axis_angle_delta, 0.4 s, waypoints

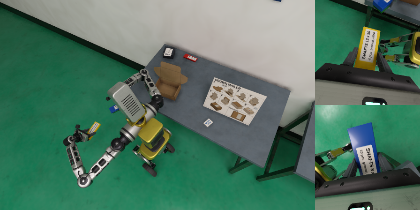R 352 -25 163, 10 25 -96, 94 -34 1, 56. L 343 280 206, 14 -65 -74, -98 -21 0, 56. Base. Camera -467 241 1459, 37 -32 -87, -77 -63 -9

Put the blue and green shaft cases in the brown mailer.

right position: 0.0 0.0 0.2; rotation: 0.88 -0.47 0.06 0.1; gripper: 4.0
left position: 0.1 -0.1 0.1; rotation: -0.94 -0.34 0.07 0.1; gripper: 4.4
base: 0.4 -0.1 -2.4
